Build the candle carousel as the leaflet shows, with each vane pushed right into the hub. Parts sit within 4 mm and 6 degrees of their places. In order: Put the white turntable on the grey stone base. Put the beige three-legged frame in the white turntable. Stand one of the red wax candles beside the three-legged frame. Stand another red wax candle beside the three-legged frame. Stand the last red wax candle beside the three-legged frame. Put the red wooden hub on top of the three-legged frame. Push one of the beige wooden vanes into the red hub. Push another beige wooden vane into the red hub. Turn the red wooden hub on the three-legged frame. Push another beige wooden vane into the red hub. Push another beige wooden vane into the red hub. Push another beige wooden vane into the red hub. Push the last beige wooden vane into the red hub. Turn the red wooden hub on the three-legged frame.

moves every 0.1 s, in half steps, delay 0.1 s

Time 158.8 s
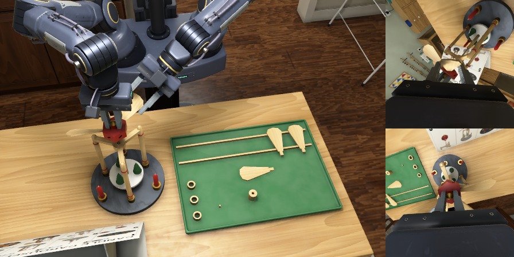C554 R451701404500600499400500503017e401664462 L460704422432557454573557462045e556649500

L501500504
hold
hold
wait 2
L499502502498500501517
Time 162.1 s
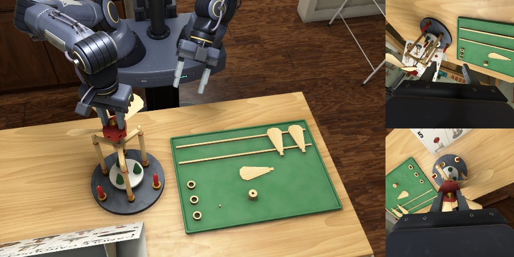C554 R451700404500600499407501538032e403662463 L500717447476572435595532501060e551635541

R501502502499586498500e505492505 L568538500499494490500
R499500502500586500500 L571540501499494490500
R501500502500584500500 L570538499497494490500
R501500502500584500500 L570538497497494490503
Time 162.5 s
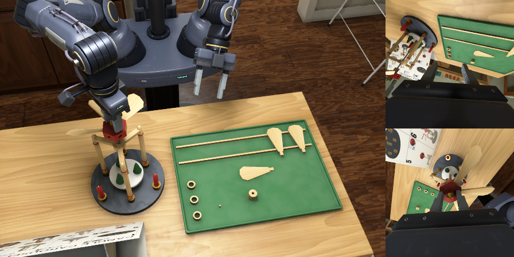C554 R451700404500600499447501585032e404660464 L515725447484573433597525504060e551635542

R499502504499586498500 L568538498499496488500
R499502502499586498500e503494503 L568540498499496488496
R499502502502584499500 L566538500497494490500
R499502502502586499500 L569540502497494490500
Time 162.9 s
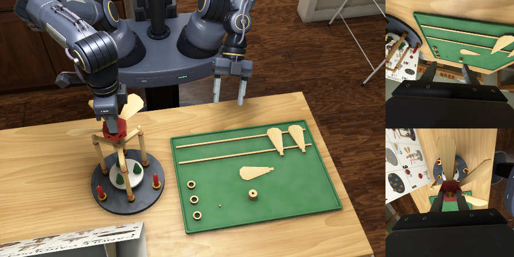C554 R451700404501600499508501600032e405658466 L530732446492573432598518507063e552635538

R499500504500584500500 L569540502497496488500
R499500504499584498500 L569540502499496488500
R499502502499586498500 L568538500499494488500
R499502502500586500500 L566536500497494488500e544522486
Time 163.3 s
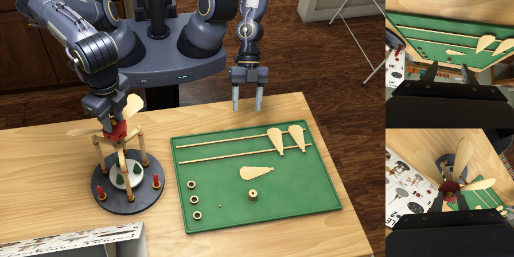C554 R451700404501600499566500575032e406655468 L545740445500572431599510511059e558638533

R501502502502584499500 L567536502497496490500
R501500502499586498500e507496502 L571538501497494490503e554532493
R499500502499586498500 L562544497499496490500e561542489
R499502502500582500500 L548550495500496492500
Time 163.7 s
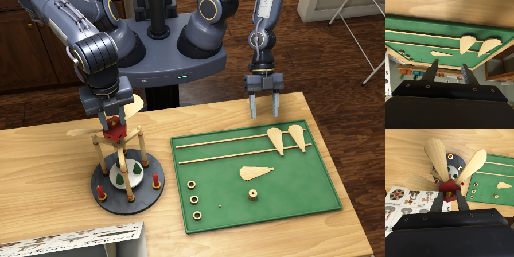C554 R451700404500600499598500521032e407654469 L559747445508571430599503514059e571646531

R499502502500572500500 L535558490499498496496e571562480
R499500502499558498500 L522564488e578576481
R499500502499542498500 L513562488e567576486
R499502504500526500500 L508550492499498498506e549566489
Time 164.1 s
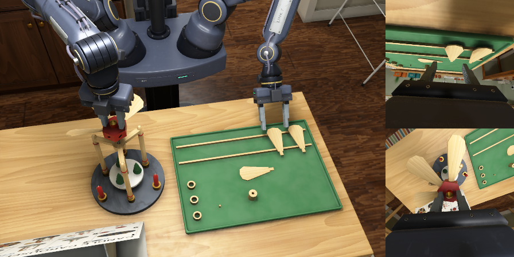C554 R451700404500600498596499472032e409652470 L566760442510571430599501515062e587662527

R499506502500512500500 L505534495
R497506503 L501522498500500500500e520528498
R496506501 L500512500
hold
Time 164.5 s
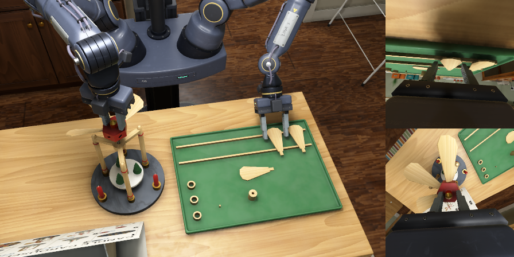C554 R451700404500600499593499464032e409652470 L567767441511571430599500516058e593670526

R499502502
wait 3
R499502502500500500468 L499502502500500500460
L499502502500500500460
L499502502500500500460
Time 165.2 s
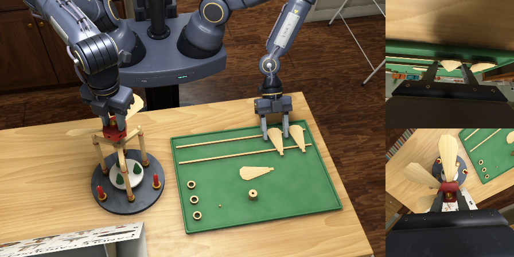C554 R451701404500600499593499464032e409652470 L567767441511571430599500516058e593670526

hold
L498500501500500500460
L498500501500500500490
L499502502500500500490
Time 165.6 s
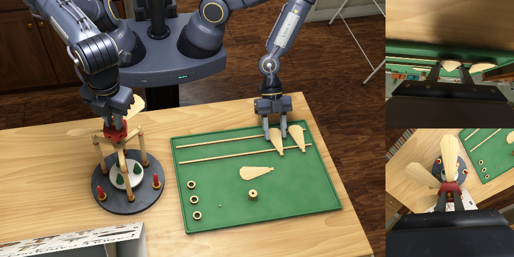C554 R451701404500600499593499464017e409652470 L567767441511571430599500515045e592670526

L499502502500500500490
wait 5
R499502502500496500500 L498490501
R499502502500490500500 L498478501e489478511
R497502503500486500500 L494464502500502500500
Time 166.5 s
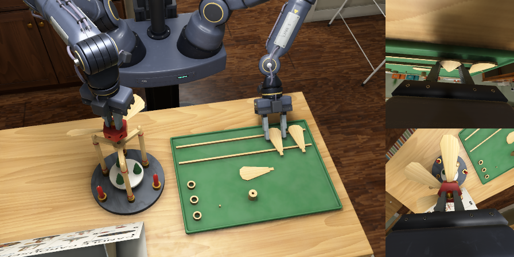C554 R452701404500600499594499466017e409652470 L567765441511571430599500516045e591668527

R497502503500480500500 L486454502499504502500
R499502502500474500500 L469448500499506504500
R499502502500470500500 L454448500500506506500
R499502502500470500500 L440450500498508509500
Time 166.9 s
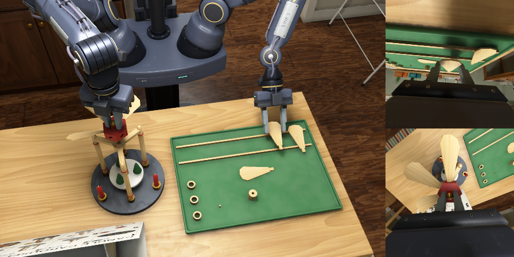C554 R452701404500600499598500482017e408653470 L563755441507571430599503513045e584657530

R497502503500470500500 L432452500499510511500
R499502502500468500500 L430454501499510513500
R498502501500468500500 L429452499499510513500
R499502502500468500500 L430452501499510511500
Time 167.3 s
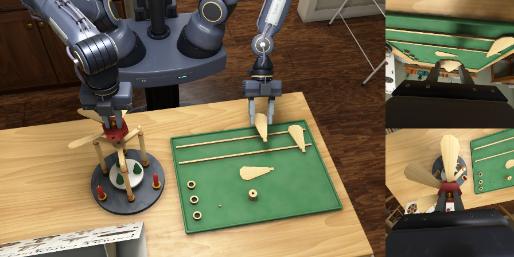C554 R452701404501600499600500506017e408653469 L549745440497570429599511506045e574648532

R499502502500470500500 L430454503499512511500
R501502502500470500500 L432456502499510511500
R501502502500470500500 L436458501501510510500
R499502502500476500500 L451468501500508508500
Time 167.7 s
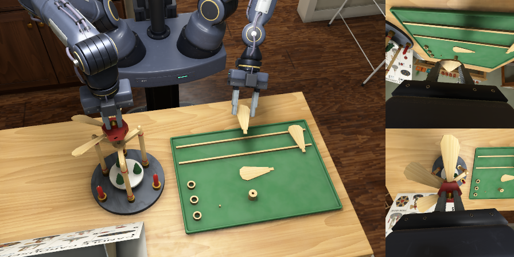C554 R452701404501600499596500529017e407654469 L534734440486570430598519499045e562640535

R499502502500486500500e496508495 L467478501498506507500
R501502502500490500500 L476488503
R499502502500490500500 L475488501499502504500
R499502502500488500500 L474490503501504504500e504502505
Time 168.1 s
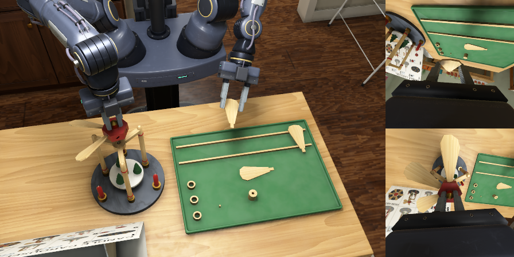C554 R451701404501600499592499540017e406655468 L527729440481568430597522495045e557637537

R501502502500486500500 L469486502502506506500
R501502502500482500500 L451476503502510508500
R499502504498476501500 L435466504501514512500
R497502505498476501500 L428462503502516514500
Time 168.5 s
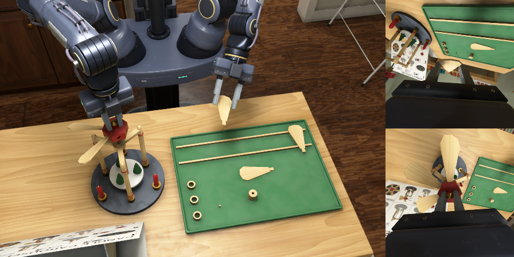C554 R452701404501600500586499551017e406655468 L519723440474568431596527490045e560639538

R499502502500480500500 L426462502502516516500
R500502500500484500500 L425462500504518515500
R499502502500490500500 L423460501504518515500
L423458501502518516500
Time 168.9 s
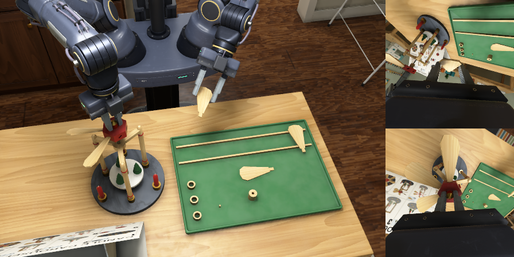C554 R451701404501600499578500562017e406655468 L504715440458566437590538480045e568643535

L423456501502518516500
L423460501502518516500
L423466501504518515500
L424476496504516513500
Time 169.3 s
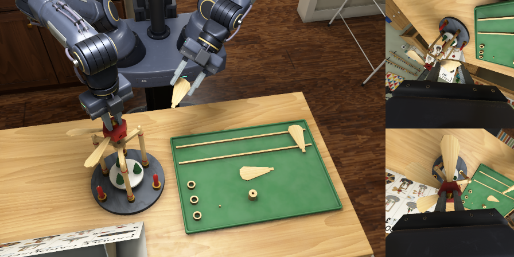C554 R451701404501600499578500563017e406655468 L487706440443561445582549469045e572648525

L426486487503514512500
L426498479503512510500
L428504472502510508500
L442506470502508506500
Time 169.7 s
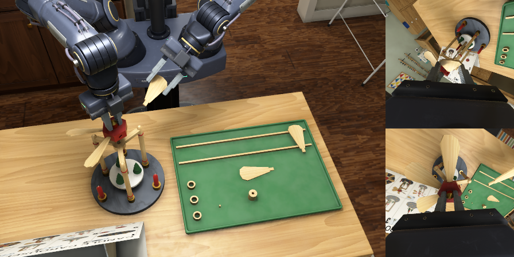C554 R451701404501600499578500563017e406655468 L471703436433558454574556463045e569651509

L461506471
L478504475
L489502482
L496500493
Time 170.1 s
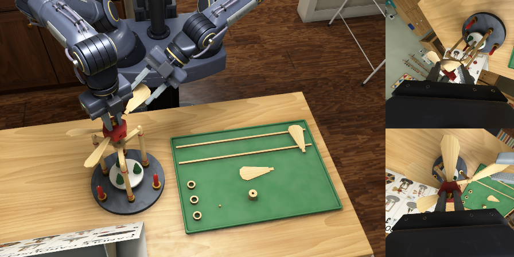C554 R451701404501600499578500563017e406655468 L463704430431557456572558461045e565653501

hold
hold
hold
L498502499
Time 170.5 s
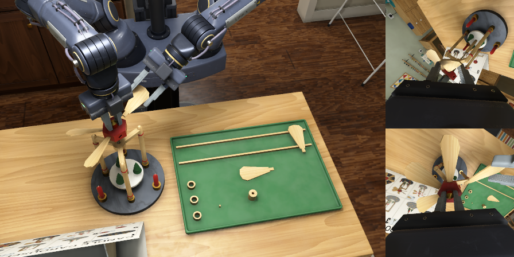C554 R451701404501600499578500563017e406655468 L463704429431557455572557461045e565653501

L496502495502500501500
L497500490
L497498488503500503500
L496498493
